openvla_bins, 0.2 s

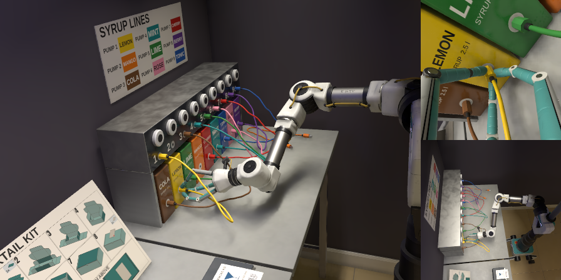R -94 181 1450, -82 27 50, 43 87 24, 10, tips 0 -13 196, 6 7 198, -7 8 197. Base. Camera 1681, -10 -91 -41

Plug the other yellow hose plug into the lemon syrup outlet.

131 129 125 128 128 128 71 128 128 128 128 128 128 128 128 128 128 128 128
